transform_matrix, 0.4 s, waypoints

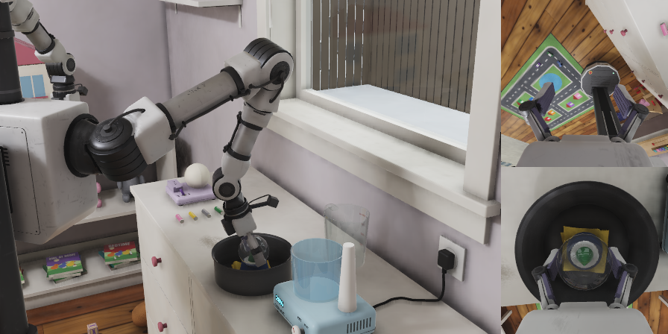R 405 -418 920, 20 -24 -95, -77 -63 0, 78. L 563 243 1146, 0 0 -100, 0 -100 0, 96. Camera -882 -925 1640, 88 35 -33, 36 -93 -3
right matrix: 0.601 -0.774 0.199 0.405 -0.736 -0.634 -0.239 -0.418 0.311 -0.003 -0.950 0.920; gripper: 0.078
left matrix: 1.000 -0.004 0.001 0.563 -0.004 -1.000 0.000 0.243 0.001 0.000 -1.000 1.146; gripper: 0.096

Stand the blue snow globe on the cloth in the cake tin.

right matrix: 0.602 -0.773 0.199 0.405 -0.735 -0.634 -0.239 -0.416 0.311 -0.002 -0.950 0.916; gripper: 0.064
left matrix: 1.000 -0.004 0.000 0.563 -0.004 -1.000 -0.001 0.245 0.000 0.001 -1.000 1.145
